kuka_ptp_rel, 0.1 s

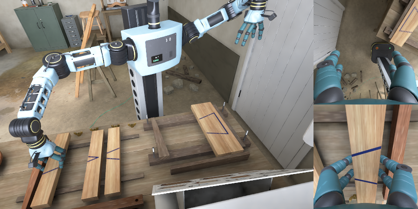R joints 76 103 -96 75 99 -73 83, 274 -679 54, 0 1 -100, -39 -92 -1, 51, tips 19 -33 131, 19 34 131, -19 34 131, -19 -33 131. L joints 140 68 -107 102 -64 115 -53, 390 335 372, 0 0 -100, 0 -100 0, 112, tips 19 66 131, 19 -66 131, -19 -66 131, -19 66 131. Torso joints 579. Base. Camera 880 -508 676, -68 40 -62, 54 84 -6

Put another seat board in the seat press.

R: PTP_REL {A1 0.58, A2 0.77, A3 4.24, A4 1.33, A5 -1.31, A6 -4.63, A7 -0.22}
R: GRIP(36.1)
